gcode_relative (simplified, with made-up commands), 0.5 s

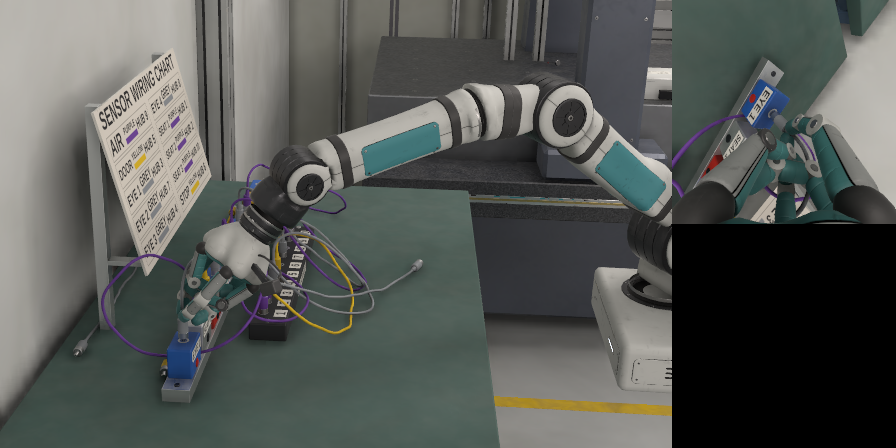R 801 364 107, 60 21 -77, 79 -31 52, 23, tips 0 23 110, 11 1 144, -16 -18 82, -3 11 145, -24 -7 147. Base. Camera 475 1664 738, 9 -93 -35, -100 -10 2

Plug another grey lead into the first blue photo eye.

G91 G1 X-2.0 Y-0.7 Z-10.4 A0.0 B0.0 C0.0 S8.8
